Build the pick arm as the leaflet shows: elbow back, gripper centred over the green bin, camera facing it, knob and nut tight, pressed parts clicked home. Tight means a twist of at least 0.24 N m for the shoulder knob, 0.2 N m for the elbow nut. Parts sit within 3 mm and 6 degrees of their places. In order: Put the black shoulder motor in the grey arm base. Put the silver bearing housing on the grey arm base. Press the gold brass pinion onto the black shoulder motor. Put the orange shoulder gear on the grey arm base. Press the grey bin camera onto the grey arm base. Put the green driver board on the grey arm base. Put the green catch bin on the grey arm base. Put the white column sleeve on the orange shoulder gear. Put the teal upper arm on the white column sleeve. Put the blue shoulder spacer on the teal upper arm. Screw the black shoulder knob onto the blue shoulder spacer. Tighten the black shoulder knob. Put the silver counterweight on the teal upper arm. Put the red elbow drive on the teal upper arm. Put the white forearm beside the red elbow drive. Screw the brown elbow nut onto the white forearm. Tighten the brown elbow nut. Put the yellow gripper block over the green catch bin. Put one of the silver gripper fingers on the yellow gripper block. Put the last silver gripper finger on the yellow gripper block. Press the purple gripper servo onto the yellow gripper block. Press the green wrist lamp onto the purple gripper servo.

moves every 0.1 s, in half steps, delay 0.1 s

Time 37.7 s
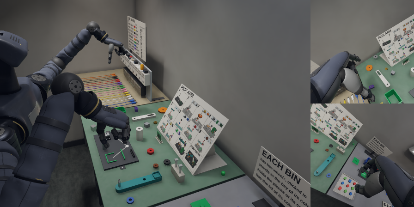C528 R473608390500600500593500537023t514521624i515574625m506543574r490540566l479539559e429611323 L458605583524593473405516473071t515512623i515395624m506457575r490460566l479461560e363616586

L638512537476480487500e605516493
L644520527479478489500e610508486
L647522514482478492500e609502476
L645524503486480495500e609498466
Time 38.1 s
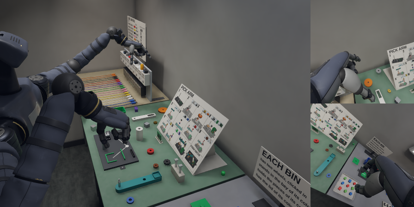C528 R474608390500600500593500537023t514521624i515574625m506543574r490540566l479539559e429611324 L489609589535585461412516456071t515512623i515395624m506457575r490460566l479461560e387618582

Re498498499 L640524491491480496500e607488458
L631522481496480499500e601484451
Re498500499 L619516474500482500500e592478445
L606512469504484499500e581474444
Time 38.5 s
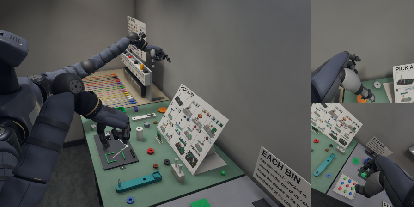C528 R473608390500600500593500537023t514521624i515574625m506543574r490540566l479539559e429611323 L518614585540583462418514444071t515512623i515395624m506457575r490460566l479461560e410614571

L591506468508484498500e571476444
L577500467508486500500e560472443
L562498469510488500500e552472449
L549494474510490498500
